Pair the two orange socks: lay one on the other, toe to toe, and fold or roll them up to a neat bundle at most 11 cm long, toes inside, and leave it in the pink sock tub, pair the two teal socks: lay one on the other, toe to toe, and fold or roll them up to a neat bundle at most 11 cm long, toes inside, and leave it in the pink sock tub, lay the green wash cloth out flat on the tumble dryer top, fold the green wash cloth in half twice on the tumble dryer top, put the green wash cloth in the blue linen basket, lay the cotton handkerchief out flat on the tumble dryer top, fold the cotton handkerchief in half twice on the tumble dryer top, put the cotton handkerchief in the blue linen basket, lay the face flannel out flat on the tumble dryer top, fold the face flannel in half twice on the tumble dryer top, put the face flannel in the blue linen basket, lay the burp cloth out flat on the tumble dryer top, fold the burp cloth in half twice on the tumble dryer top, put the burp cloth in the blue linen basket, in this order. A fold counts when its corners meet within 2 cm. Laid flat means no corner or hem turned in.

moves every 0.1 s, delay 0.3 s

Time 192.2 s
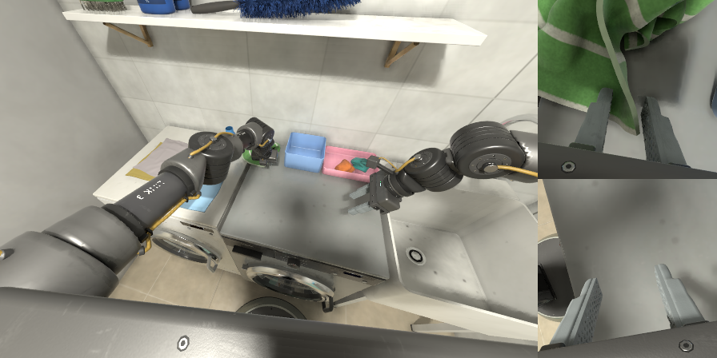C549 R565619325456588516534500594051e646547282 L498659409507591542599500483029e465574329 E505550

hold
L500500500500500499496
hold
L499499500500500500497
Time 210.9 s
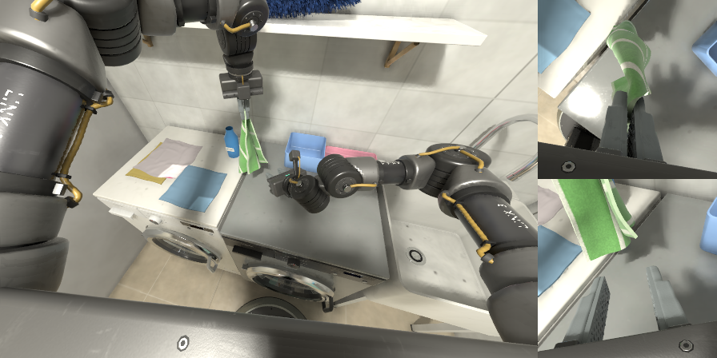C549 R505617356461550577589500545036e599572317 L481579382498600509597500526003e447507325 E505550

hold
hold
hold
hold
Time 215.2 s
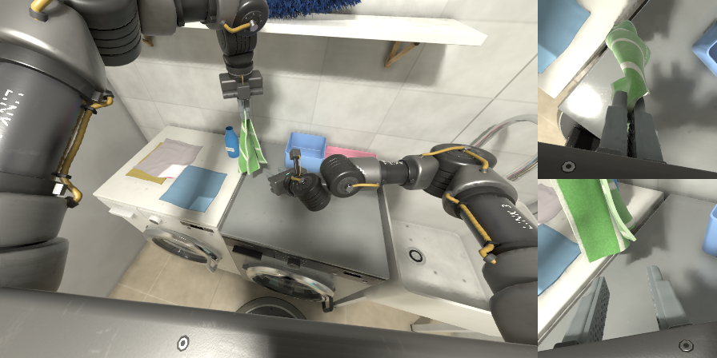C549 R505617357458550575587500549039e601572317 L481579382498600509597500526003e447507325 E505550

R501498517501485501500
R499498517501484501500
R499499515501484501500
R499500513501484501500
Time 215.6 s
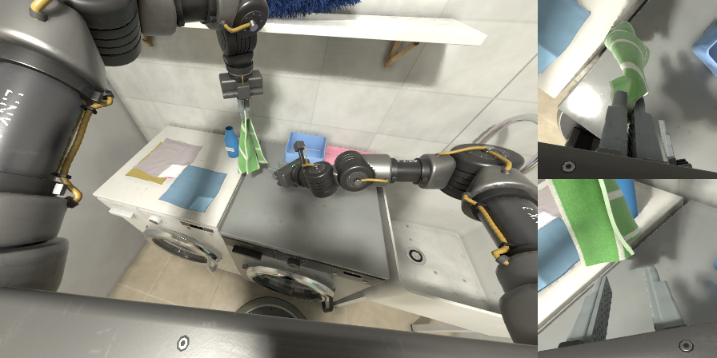C549 R505617364444549567577500564032e608569314 L481579382498600509597500526003e447507325 E505550

R497500512501486501500
R495500511501488501503
R491502511500492500500
R488506511500497500500e484501508
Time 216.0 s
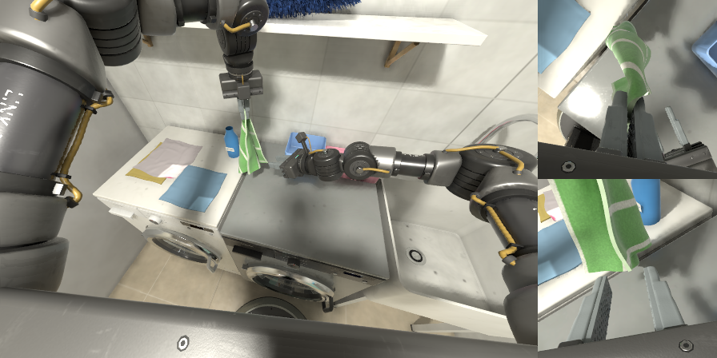C549 R505617370430548553560500580032e612568312 L481579382498600509597500526003e447507325 E505550

R485508510500500500495e482504508
R486509509e484506506
R487509507e485507505
R487510505e485507505
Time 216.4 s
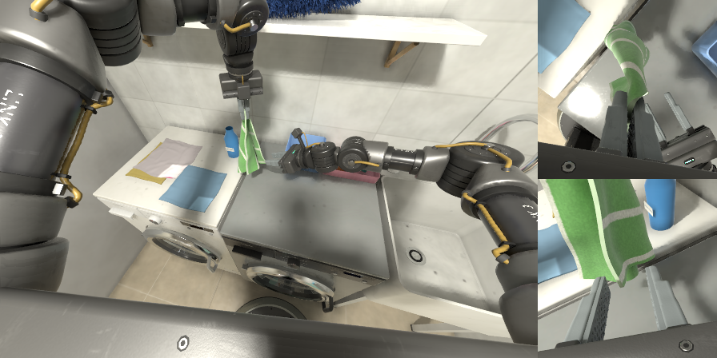C549 R501619375425547546552500585035e608568314 L481579382498600509597500526003e447507325 E505550

R490507503
R493504501
hold
R499501500
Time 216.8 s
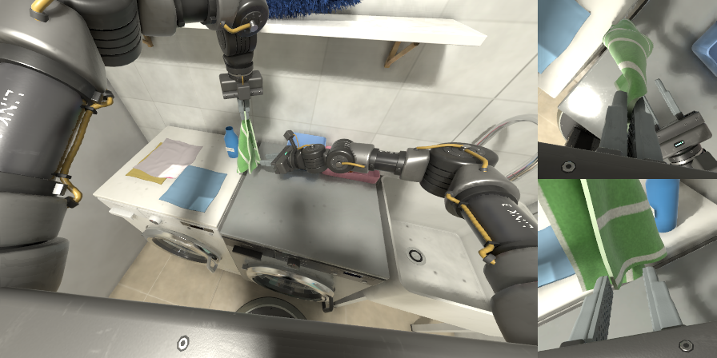C549 R495622378425547546553500585030e601571317 L481579382498600509597500526003e447507325 E505550

hold
hold
hold
hold
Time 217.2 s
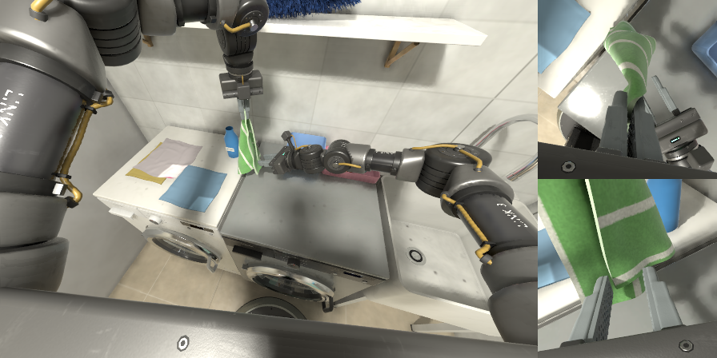C549 R494623378425547547553500585030e599572317 L481579382498600509597500526003e447507325 E505550

hold
hold
hold
hold
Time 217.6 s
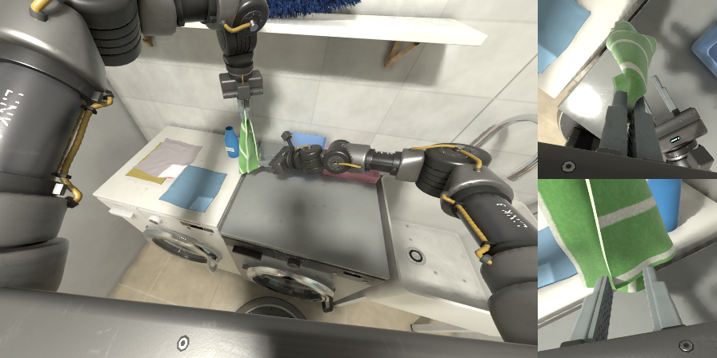C549 R494623378425547547553500585030e599572317 L481579382498600509597500526003e447507325 E505550

hold
hold
hold
hold
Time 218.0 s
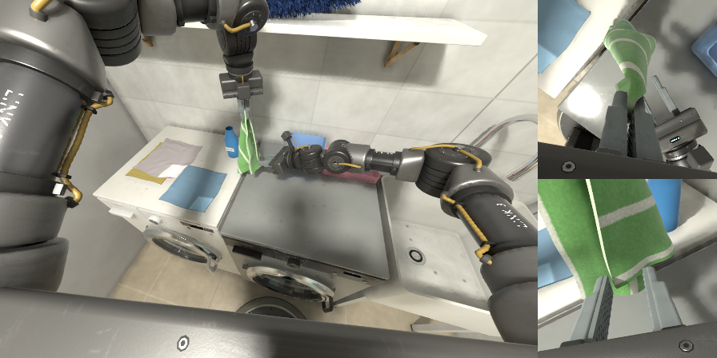C549 R494623378425547547553500585030e599572317 L481579382498600509597500526003e447507325 E505550

hold
hold
hold
hold
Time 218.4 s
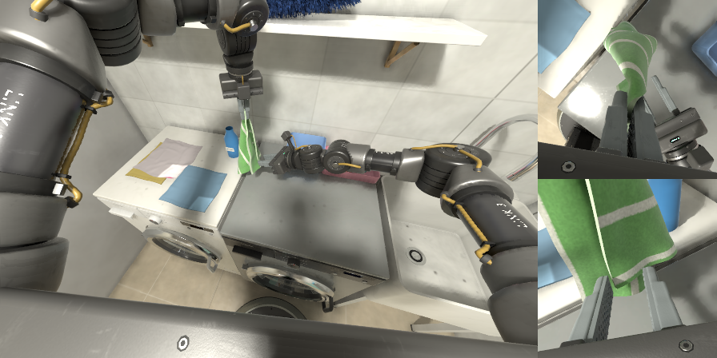C549 R494623378425547547553500585030e599572317 L481579382498600509597500526003e447507325 E505550

hold
hold
hold
hold
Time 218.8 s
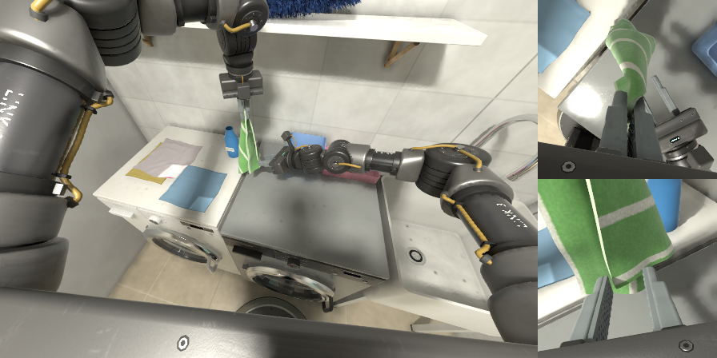C549 R494623378425547547553500585030e599572317 L481579382498600509597500526003e447507325 E505550

hold
hold
hold
hold
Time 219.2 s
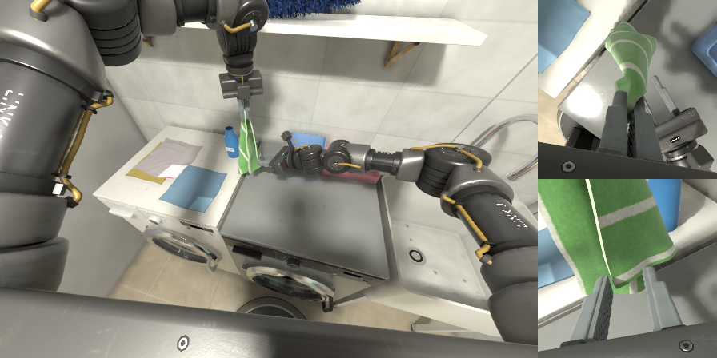C549 R494623378425547547553500585030e599572317 L481579382498600509597500526003e447507325 E505550

hold
hold
hold
hold
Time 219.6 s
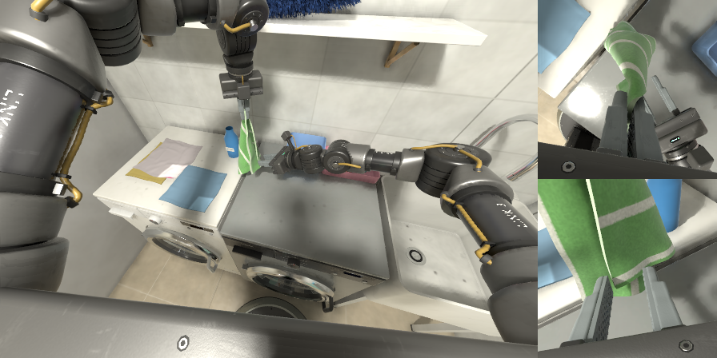C549 R494623378425547547553500585030e599572317 L481579382498600509597500526003e447507325 E505550

hold
hold
hold
hold
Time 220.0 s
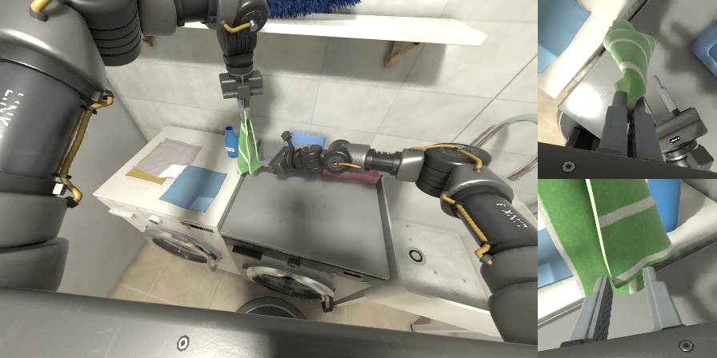C549 R494623378425547547553500585030e599572317 L481579382498600509597500526003e447507325 E505550

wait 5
R502499498500502500500
R504498497500504500500
R507497494500507500500
R508496491500510500500
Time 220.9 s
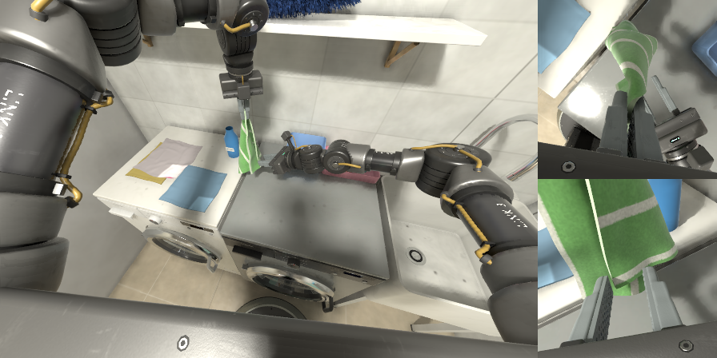C549 R494623378425547547553500585030e599572317 L481579382498600509597500526003e447507325 E505550

R507495489500513500500
R505495488500514500500
R503496488500515500500
R501497489500516500500e493503502
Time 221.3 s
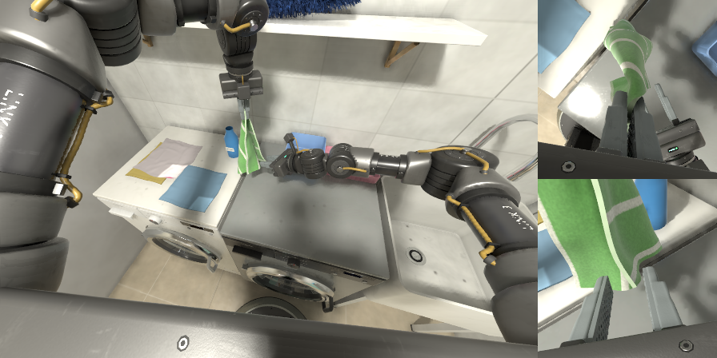C549 R497622375431547555563500578030e602572316 L481579382498600509597500526003e447507325 E505550

R500497490500516500500e489503504
R499498491500514500500e487505504
R499499492500511500500e489505503
R499498495501507500500
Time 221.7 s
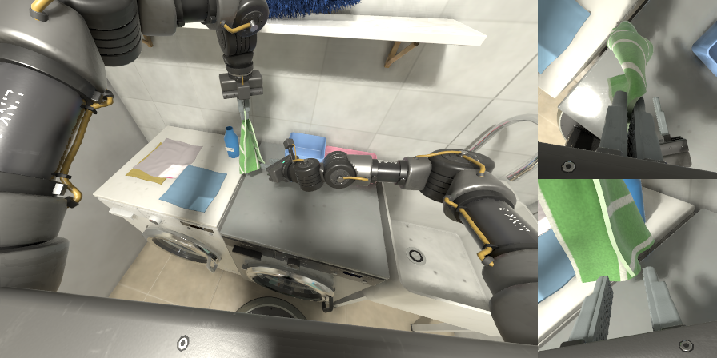C549 R498620371445547569579500562030e602575315 L481579382498600509597500526003e447507325 E505550

hold
R500500499500501500500
L500500500
hold
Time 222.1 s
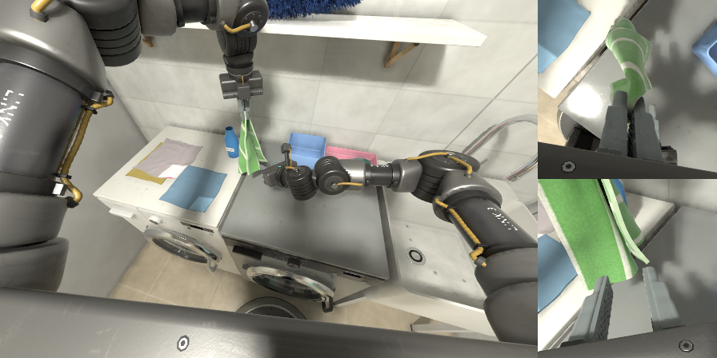C549 R498620368455547576586500551030e597576317 L481579382498600509597500526003e447507325 E505550

hold
hold
hold
hold
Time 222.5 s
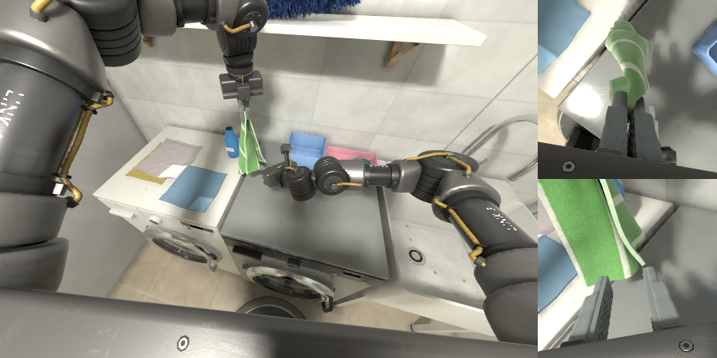C549 R498620368456547576586500550030e597577317 L481579382498600509597500526003e447507325 E505550

hold
hold
hold
hold
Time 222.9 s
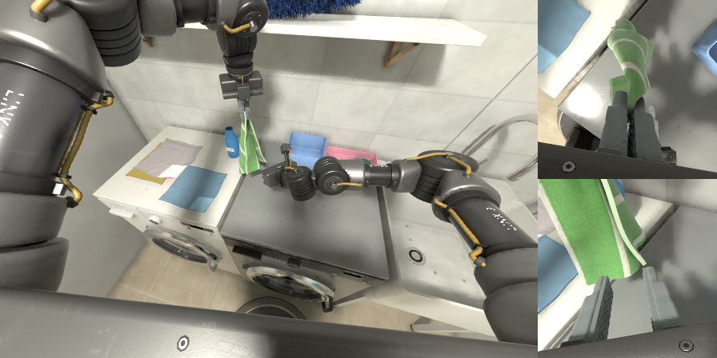C549 R498620368456547576586500550030e597577317 L481579382498600509597500526003e447507325 E505550

hold
hold
hold
hold
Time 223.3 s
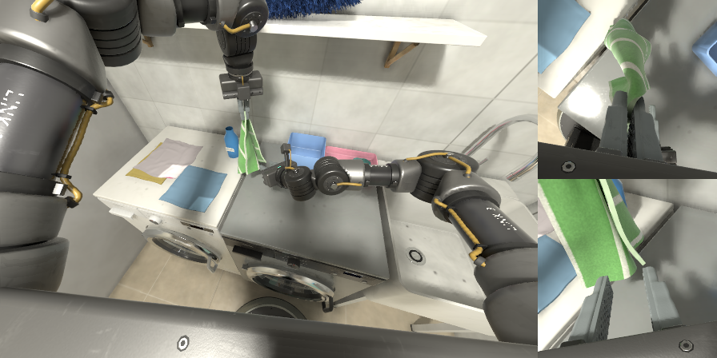C549 R498620368456547576586500550030e597577317 L481579382498600509597500526003e447507325 E505550

hold
hold
hold
hold
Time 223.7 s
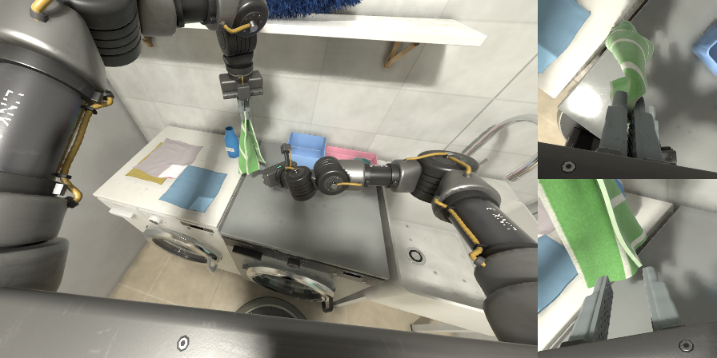C549 R498620368456547576586500550030e597577317 L481579382498600509597500526003e447507325 E505550

hold
hold
hold
hold
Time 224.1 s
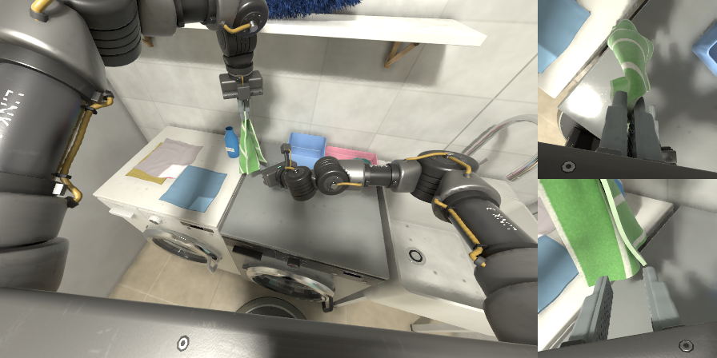C549 R498620368456547576586500550030e597577317 L481579382498600509597500526003e447507325 E505550

hold
hold
hold
hold
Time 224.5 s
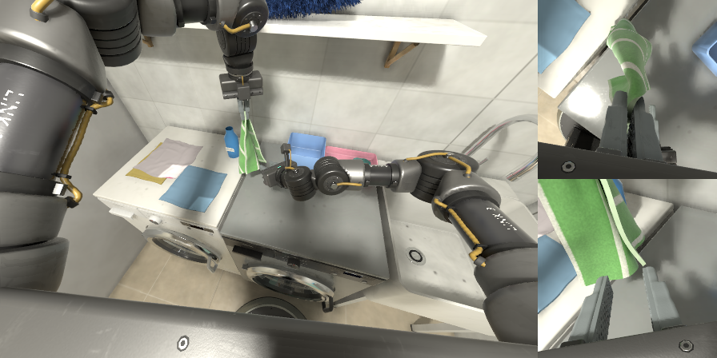C549 R498620368456547576586500550030e597577317 L481579382498600509597500526003e447507325 E505550

hold
hold
hold
hold
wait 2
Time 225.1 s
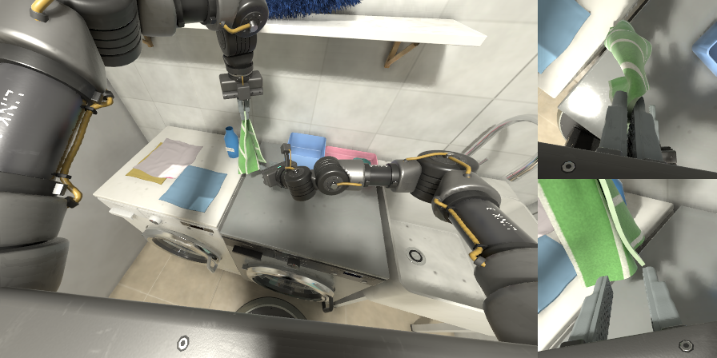C549 R498620368456547576586500550030e597577317 L481579382498600509597500526003e447507325 E505550

hold
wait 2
R501499501500498500505
R502499503500495500506
R504498506500491500500
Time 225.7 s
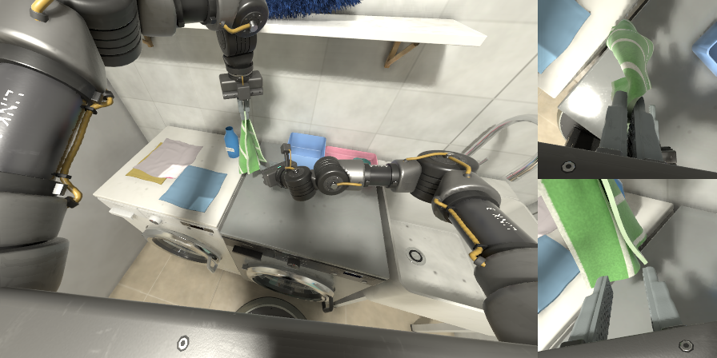C549 R498620368456547576586500550030e597577317 L481579382498600509597500526003e447507325 E505550

R506498507500488500504
R507497508500487500500
R506497508500487500500
R504497506500489500500
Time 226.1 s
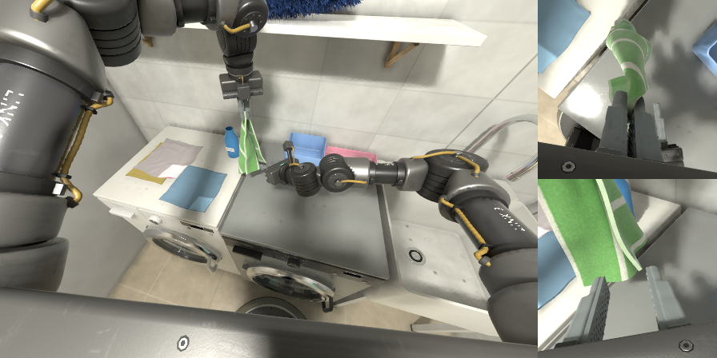C549 R499619369449547572581500558040e600575316 L481579382498600509597500526003e447507325 E505550

R503498503500493500500
R501500502
R498502502500499500505
R495504504
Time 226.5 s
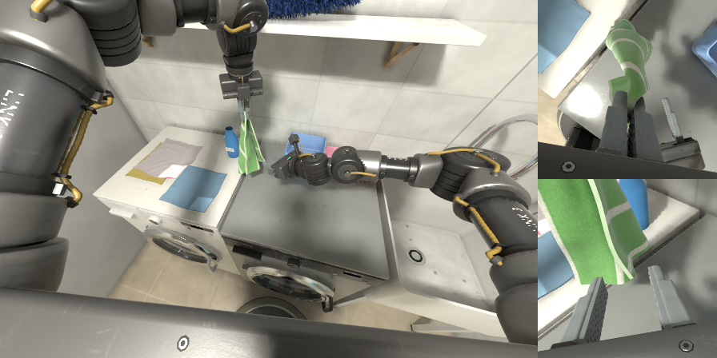C549 R501618372437547562571500571040e606572314 L481579382498600509597500526003e447507325 E505550

R493505506
R492505507500500500497e489500505
R491505507
R492505508
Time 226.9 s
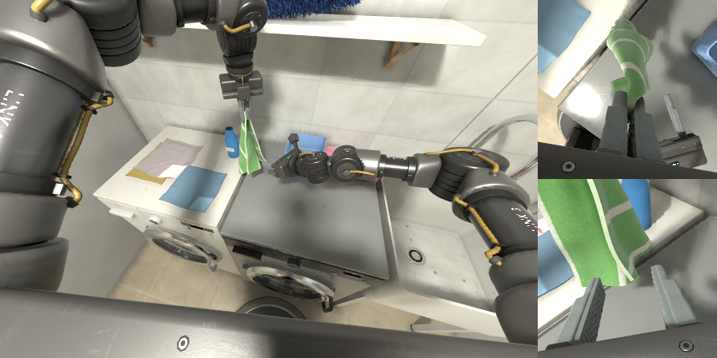C549 R500619374436547561569500572045e605572314 L481579382498600509597500526003e447507325 E505550

R492506507
R492506507
R493505507
R495503505
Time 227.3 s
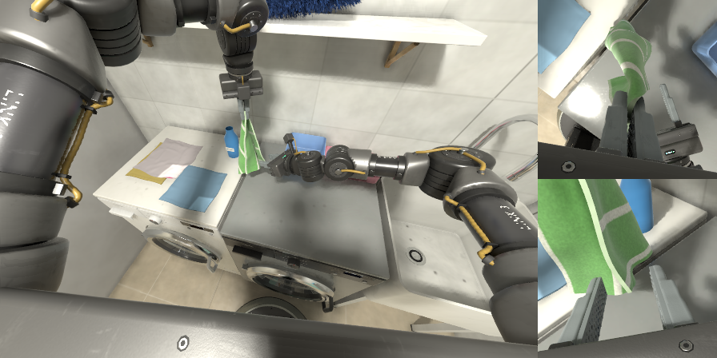C549 R497621377436547561569500572042e601573316 L481579382498600509597500526003e447507325 E505550

R497502503
hold
hold
R500500500
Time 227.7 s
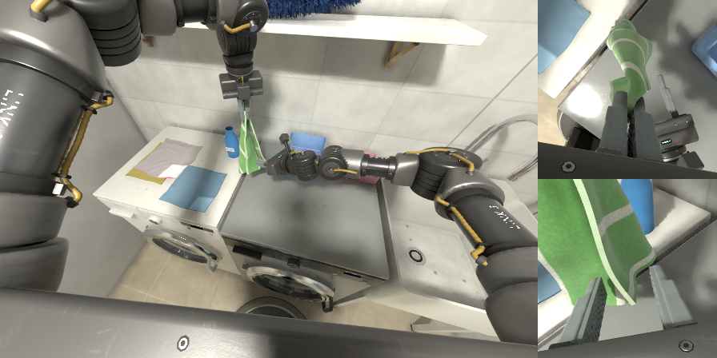C550 R494623380436547561569500572042e597575317 L481579382498600509597500526003e447507325 E505550

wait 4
R500500500500500500496
hold
hold
R500499500500500500496
hold
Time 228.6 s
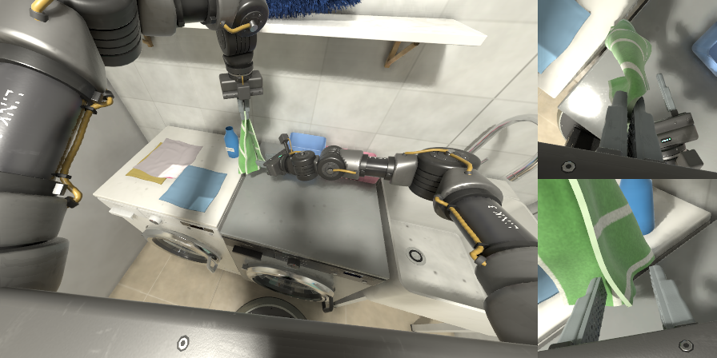C549 R494624380436547561569500572042e597575317 L481579382498600509597500526003e447507325 E505550

R500500499500500500496
R500500499
R500500500500500500497
hold
